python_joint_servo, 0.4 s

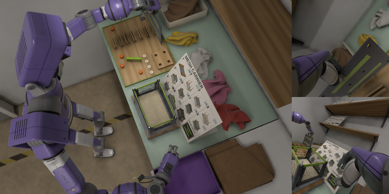R joints 43 52 -24 76 120 -58 -62, 517 -260 235, 14 53 -84, 60 63 50, 34, tips 15 23 124, 24 71 125, 6 71 125, -10 40 66. L joints 45 54 -14 68 31 -60 5, 515 598 198, -9 33 -94, -96 -29 -1, 0, tips 15 -38 123, 23 -52 124, 6 -52 125, -10 -41 57. Torso joints 504. Base. Camera 454 -413 1414, -2 35 -94, 100 -8 -5
right.servo_j([0.748, 0.910, -0.428, 1.335, 2.103, -1.019, -1.082])
right.gripper.move(0.034)
right.move_thumb(0.015, 0.023, 0.124)
right.move_index(0.024, 0.071, 0.125)
right.move_middle(0.006, 0.071, 0.125)
right.move_ring(-0.010, 0.040, 0.066)
left.servo_j([0.783, 0.950, -0.245, 1.183, 0.536, -1.045, 0.087])
left.gripper.move(0.000)
left.move_thumb(0.015, -0.038, 0.123)
left.move_index(0.023, -0.052, 0.124)
left.move_middle(0.006, -0.052, 0.125)
left.move_ring(-0.010, -0.041, 0.057)
torso.move(0.504)
base.move(0.000, 0.000, 0.000)

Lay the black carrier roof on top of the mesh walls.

right.move_thumb(0.015, 0.022, 0.124)
left.servo_j([0.747, 1.004, -0.263, 1.392, 0.506, -1.158, 0.101])
left.move_thumb(0.021, -0.078, 0.100)
left.move_index(0.018, -0.033, 0.115)
left.move_middle(0.004, -0.031, 0.111)
left.move_ring(-0.010, -0.043, 0.056)
